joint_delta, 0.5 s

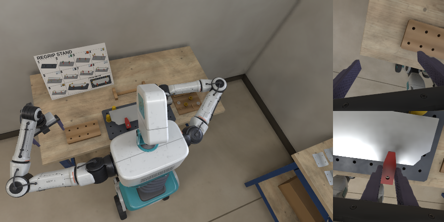R joints 112 54 -108 133 -80 82 -101, 326 -196 84, 0 0 -100, -5 -100 0, 27. L joints 59 80 -33 113 96 -116 52, 354 422 169, 1 0 -100, 35 -94 0, 128. Torso joints 355. Base. Camera -234 197 1328, 39 -32 -87, -40 -90 15

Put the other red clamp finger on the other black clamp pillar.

R484499491501478489504473 B500500500
